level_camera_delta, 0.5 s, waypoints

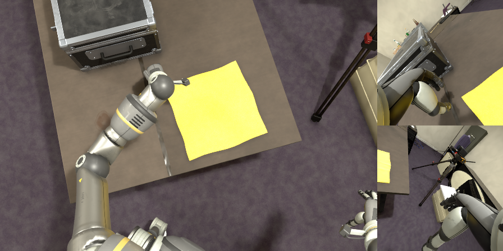R 455 886 -51, -1 100 -3, 50 3 87, 81, tips 13 -10 103, 18 89 104, 3 89 105, -11 90 102, -24 88 86. L -112 1032 385, -1 100 -3, 36 -2 -93, 34, tips 12 -16 104, 20 -62 105, 5 -63 105, -8 -34 55, -18 -33 50. Camera 1181, -1 98 21, 100 1 0

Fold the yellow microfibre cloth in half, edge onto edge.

R499544499503500499500 L500542501501500500501t500500500i500501500m500501500r500500500l500500500
